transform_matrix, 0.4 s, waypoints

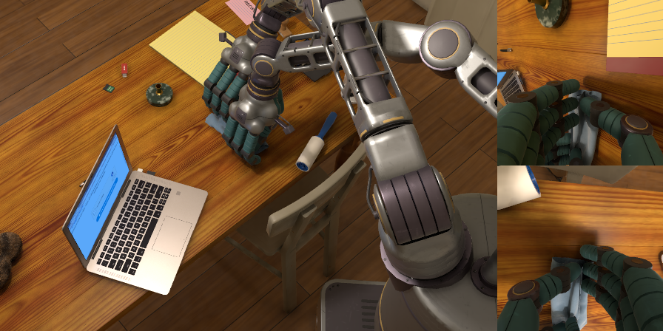R 487 523 29, -11 10 -99, -74 66 14, 0, tips 0 -13 230, 37 12 234, 0 16 235, -37 13 233. L 620 616 35, -45 41 -79, 59 -53 -61, 2, tips 0 14 230, 37 -13 234, 0 -16 235, -37 -13 234. Camera -635 497 1679, 54 2 -84, 6 -100 2
right matrix: -0.666 -0.738 -0.108 0.487 -0.746 0.659 0.096 0.523 0.000 0.144 -0.990 0.029; gripper: 0.000; thumb: 0.000 -0.013 0.230; index: 0.037 0.012 0.234; middle: 0.000 0.016 0.235; ring: -0.037 0.013 0.233
left matrix: 0.670 0.588 -0.452 0.620 0.742 -0.529 0.412 0.616 0.003 -0.612 -0.791 0.035; gripper: 0.002; thumb: 0.000 0.014 0.230; index: 0.037 -0.013 0.234; middle: 0.000 -0.016 0.235; ring: -0.037 -0.013 0.234

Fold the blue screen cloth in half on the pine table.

right matrix: -0.666 -0.739 -0.106 0.483 -0.746 0.659 0.097 0.527 -0.002 0.144 -0.990 0.028; gripper: 0.025; thumb: 0.000 -0.031 0.233; index: 0.037 0.021 0.235; middle: 0.000 0.021 0.235; ring: -0.037 0.022 0.234
left matrix: 0.671 0.632 -0.388 0.615 0.742 -0.568 0.357 0.620 0.005 -0.527 -0.850 0.037; gripper: 0.019; thumb: 0.000 0.025 0.232; index: 0.037 -0.022 0.235; middle: 0.000 -0.022 0.235; ring: -0.037 -0.022 0.235
